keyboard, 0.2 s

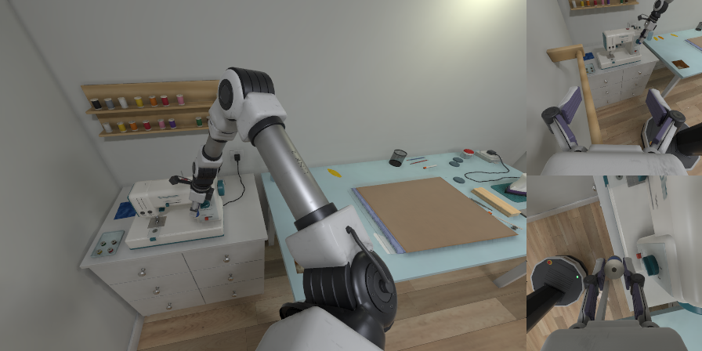R -263 586 518, -36 93 2, 5 0 100, 27. L -579 344 -115, 15 35 93, 98 4 -17, 96. Camera 844, 0 63 78, 100 0 0

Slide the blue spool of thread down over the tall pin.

R> a24 r38 w17 i1 e1 x8
